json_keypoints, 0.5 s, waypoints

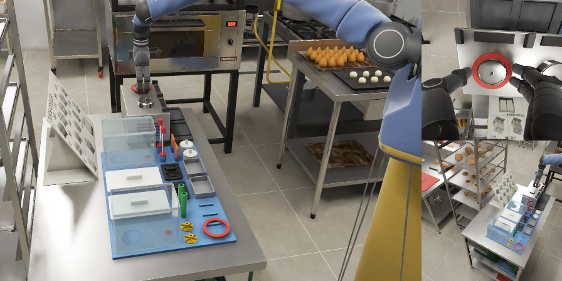R 109 -1190 181, 0 -1 -100, 70 71 -1, 80, tips 0 -52 177, 15 50 178, -15 50 178. Base. Camera 1535 -42 1000, -75 -42 -51, -51 86 6
{"arm": {"points": [109.8, -1188.1, 301.2, 74.3, -1225.4, 181.8, 144.3, -1153.9, 180.6], "thumb": [0.0, -52.4, 176.5], "index": [15.2, 50.2, 177.7], "middle": [-15.2, 50.2, 177.7]}, "base": [0.0, 0.0, 0.000]}

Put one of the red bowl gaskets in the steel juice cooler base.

{"arm": {"points": [109.8, -1188.4, 292.3, 79.4, -1220.5, 172.8, 139.1, -1159.5, 171.7], "thumb": [0.0, -44.1, 175.8], "index": [15.2, 44.0, 177.2], "middle": [-15.2, 44.0, 177.2]}, "base": [0.1, 0.5, 0.001]}
